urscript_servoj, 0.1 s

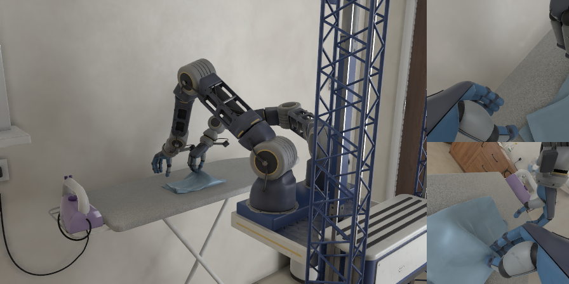R joints 33 84 79 81 -53 52 -57, 762 15 930, 5 2 -100, 0 100 2, 2, tips 13 34 103, 18 49 105, 3 50 105, -11 46 103. L joints 21 45 22 107 40 -18 -50, 793 169 944, 10 1 -99, -99 -8 -10, 36, tips 13 -15 104, 17 -63 106, 3 -64 105, -10 -64 102. Torso joints 600. Camera -619 1012 1498, 76 -60 -25, -62 -79 0
servoj([0.5779, 1.4688, 1.3735, 1.4214, -0.9193, 0.9086, -0.9913]) # right
rq_move(247) # right
set_thumb([0.013, 0.034, 0.103]) # right
set_index([0.018, 0.049, 0.105]) # right
set_middle([0.003, 0.050, 0.105]) # right
set_ring([-0.011, 0.046, 0.103]) # right
servoj([0.3702, 0.7911, 0.3903, 1.8605, 0.6919, -0.3081, -0.8645]) # left
rq_move(141) # left
set_thumb([0.013, -0.015, 0.104]) # left
set_index([0.017, -0.063, 0.106]) # left
set_middle([0.003, -0.064, 0.105]) # left
set_ring([-0.010, -0.064, 0.102]) # left
set_torso([0.600])

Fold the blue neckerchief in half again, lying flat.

servoj([0.5789, 1.4667, 1.3751, 1.4208, -0.9168, 0.9119, -0.9919]) # right
set_thumb([0.013, 0.033, 0.103]) # right
set_index([0.017, 0.047, 0.104]) # right
set_middle([0.003, 0.049, 0.104]) # right
set_ring([-0.011, 0.045, 0.103]) # right
rq_move(142) # left
set_thumb([0.013, -0.015, 0.105]) # left
set_index([0.017, -0.064, 0.106]) # left
